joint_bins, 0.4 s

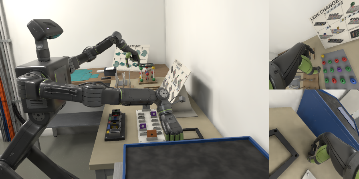R joints 86 16 -99 41 -123 82 -84, 680 -267 18, 0 0 -100, 43 -90 0, 37, tips 15 11 124, 15 82 125, 6 43 74, -10 40 66, -21 39 59. L joints 103 81 -75 111 73 -92 50, 441 431 238, 0 -1 -100, -91 -41 0, 37, tips 15 -11 124, 15 -82 125, 7 -44 74, -10 -40 66, -22 -39 59. Torso joints 380. Base. Camera 621 -1191 558, -11 95 -29, 99 9 -6

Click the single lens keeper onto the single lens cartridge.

128 128 128 128 128 128 129 75 128 133 128 128 123 128 128 128 128 128 128 128 128 128 128 128 128 128 128 128 128 128 99 128 128 128 128 128 128 128 128 128 128 128 128 128 128 128 128 128 128 128
